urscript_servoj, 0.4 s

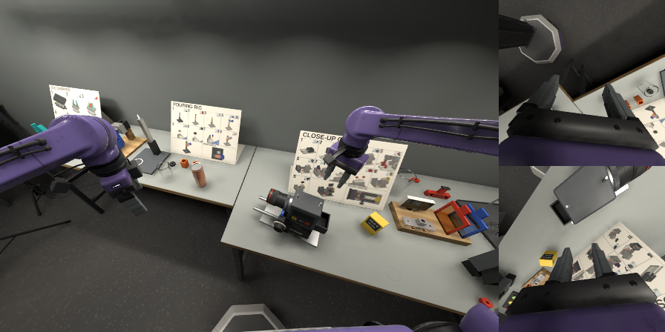R joints 154 44 23 107 -28 -84 104, 478 -300 1111, -1 -1 -100, 77 64 -1, 37. L joints 149 70 46 120 -31 -113 20, 410 302 1140, 0 0 -100, 87 50 -1, 82. Torso joints 818. Base. Camera 131 -2 1537, 70 -3 -71, -4 -100 0
servoj([2.6884, 0.7639, 0.3984, 1.8622, -0.4964, -1.4620, 1.8151]) # right
rq_move(153) # right
servoj([2.5985, 1.2183, 0.8003, 2.0998, -0.5481, -1.9675, 0.3520]) # left
rq_move(31) # left
set_torso([0.818])
set_base([0.000, 0.000, 0.0000])

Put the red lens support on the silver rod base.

servoj([2.6933, 0.7678, 0.3952, 1.8668, -0.4981, -1.4621, 1.8155]) # right
servoj([2.5990, 1.2147, 0.8012, 2.0998, -0.5461, -1.9664, 0.3535]) # left
set_base([0.000, 0.000, -0.1320])
